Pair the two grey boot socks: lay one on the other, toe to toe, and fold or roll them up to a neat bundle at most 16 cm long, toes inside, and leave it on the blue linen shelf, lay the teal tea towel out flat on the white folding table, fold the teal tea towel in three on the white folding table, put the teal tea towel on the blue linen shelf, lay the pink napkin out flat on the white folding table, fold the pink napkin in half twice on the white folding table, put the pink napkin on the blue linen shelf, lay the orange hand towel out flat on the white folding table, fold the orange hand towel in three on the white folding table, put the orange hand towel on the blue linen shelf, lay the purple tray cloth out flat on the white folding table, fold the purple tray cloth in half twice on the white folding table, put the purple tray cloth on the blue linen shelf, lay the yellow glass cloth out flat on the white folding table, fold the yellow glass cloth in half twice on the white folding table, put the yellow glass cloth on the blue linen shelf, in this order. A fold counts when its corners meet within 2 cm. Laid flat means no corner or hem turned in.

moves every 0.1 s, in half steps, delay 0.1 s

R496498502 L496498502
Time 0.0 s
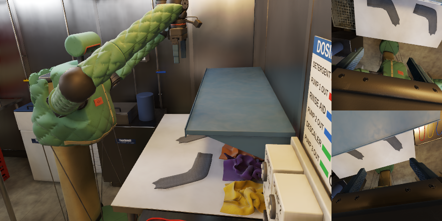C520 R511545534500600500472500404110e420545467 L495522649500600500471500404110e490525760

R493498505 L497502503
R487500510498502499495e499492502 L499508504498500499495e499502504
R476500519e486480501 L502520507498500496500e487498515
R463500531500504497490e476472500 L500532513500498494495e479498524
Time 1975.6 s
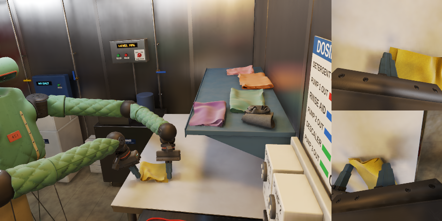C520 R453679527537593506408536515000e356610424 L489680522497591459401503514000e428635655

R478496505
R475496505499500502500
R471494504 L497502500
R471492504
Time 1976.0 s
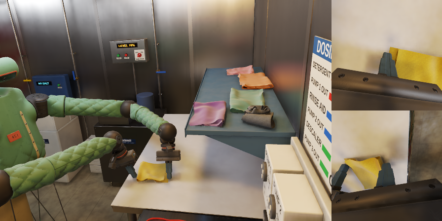C520 R448678528535593506407534514000e355610424 L489680522497591459401503514000e428635655

R471492504
R476490503 L497500500
R483488504
R492482503 L499502502
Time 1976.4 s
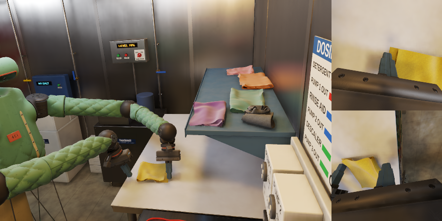C520 R443677528535593506407534514000e353609422 L489680522497591459401503514000e428635655

R497474500
R501466498e503486503
R501462498
R503468500
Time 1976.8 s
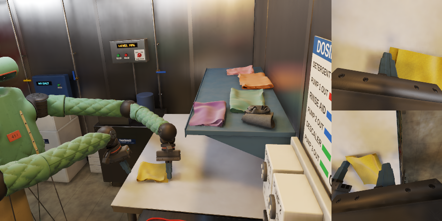C520 R443671528535593506407534514000e352606421 L489680522497591459401503514000e428634655

R504478501
hold
L497500500
hold
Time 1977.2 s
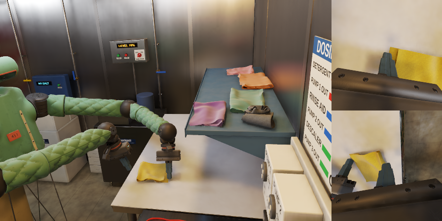C520 R443668528535593506407534514000e353604422 L489680522497591459401503514000e428634655

hold
R506496500501500498500
R514494496504500498500
R524496494505500497500
R533498492507500495500
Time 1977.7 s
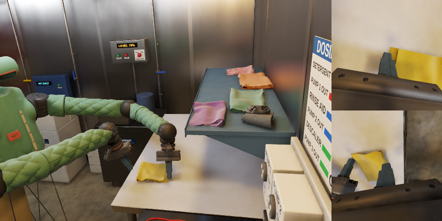C520 R446667527536593507407535515000e352604422 L489680522497591459401503514000e428634655

R540500490508502494500
R540500490508502494500
R536500491506500492500
R526500494506500492500
